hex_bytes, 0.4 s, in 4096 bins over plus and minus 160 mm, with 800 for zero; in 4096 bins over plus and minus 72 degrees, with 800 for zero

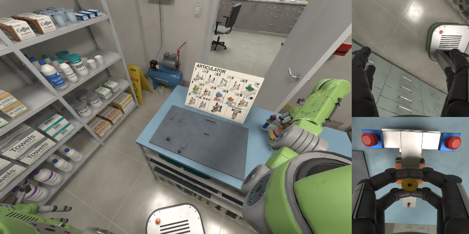R 592 564 395, 0 100 0, 94 0 -33, 0, tips 19 -5 130, 18 3 131, -18 4 131, -18 -4 131. L -485 604 11, 0 100 0, 98 0 17, 126, tips 18 74 147, 18 -74 147, -18 -74 147, -18 74 147. Base. Head -10 50. Camera 690, 0 77 64, 100 0 0

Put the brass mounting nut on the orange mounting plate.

7F0801812800800800FFF8008008008008008008007F380080080D7F3800800800800800800000800800800800800800800800800800800800800800800800800
